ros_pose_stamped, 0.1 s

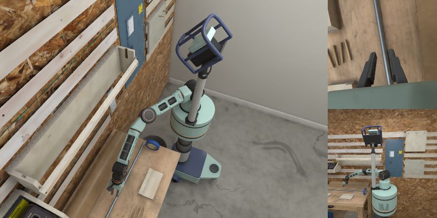R 284 810 83, 0 50 -87, 100 0 0, 25. Camera -110 1159 1642, 18 -59 -79, -93 -36 5
pose: {position: {x: 0.2839, y: 0.8104, z: 0.0835}, orientation: {x: -0.684, y: -0.682, z: -0.184, w: 0.182}}
gripper: {position: 0.0249}

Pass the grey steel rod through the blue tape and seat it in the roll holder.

pose: {position: {x: 0.2842, y: 0.8108, z: 0.0589}, orientation: {x: -0.684, y: -0.682, z: -0.184, w: 0.181}}
